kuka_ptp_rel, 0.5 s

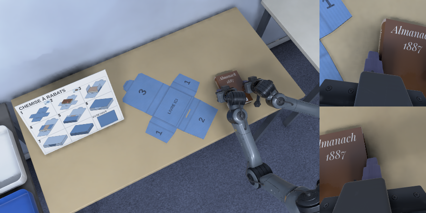R joints 42 2 -49 79 27 -87 32, 660 -37 34, 59 -16 -79, -24 -97 1, 0. L joints 31 -2 -10 84 -19 -77 17, 690 110 34, 60 -14 -79, -23 -97 -1, 0. Torso joints 308. Base. Camera 192 787 1520, 36 -23 -90, -53 -85 0

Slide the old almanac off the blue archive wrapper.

R: PTP_REL {A1 8.35, A2 -2.73, A3 -13.39, A4 -9.27, A5 9.88, A6 -10.56, A7 15.83}
L: PTP_REL {A1 7.33, A2 -6.15, A3 16.38, A4 -13.27, A5 -17.50, A6 2.31, A7 -14.24}
